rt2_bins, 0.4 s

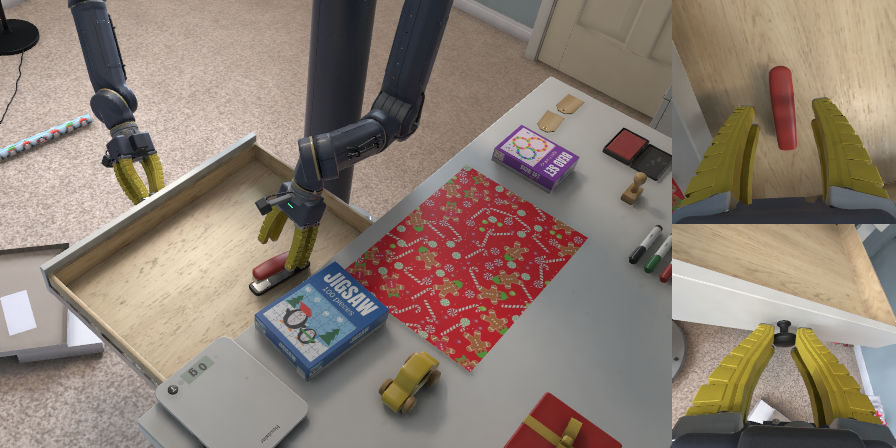R 544 -144 27, 38 75 -54, 92 -22 34, 23. L 526 212 80, 33 -10 -94, -28 -96 0, 71. Camera 1347 776 1265, -60 -32 -74, -55 83 8

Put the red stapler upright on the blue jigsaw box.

0 128 128 128 128 128 128 254 128 128 96 128 128 127 93
